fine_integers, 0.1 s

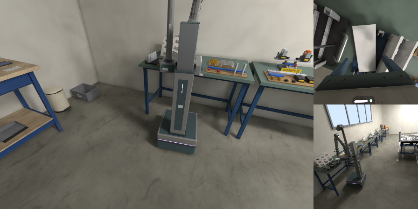R 388 -13 117, 12 4 -99, 36 -93 0, 102. Base. Camera -1305 -38 569, 80 19 -57, 23 -97 0
38808,-1336,11737,-30634,-5648,-1958,10228,0,0,0

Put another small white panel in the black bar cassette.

38830,-1642,9425,-30586,-5359,-2365,10228,-5,-1,-1
